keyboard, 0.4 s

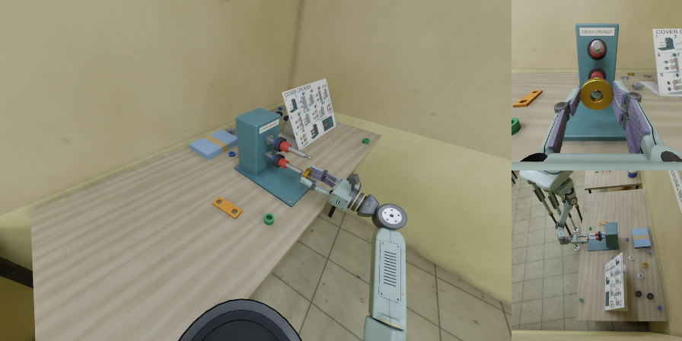R 193 408 450, -72 -1 69, 69 0 72, 52. Base. Head -12 40. Camera 505, 0 64 76, 100 0 0

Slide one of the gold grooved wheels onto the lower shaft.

> a8 w7 x12
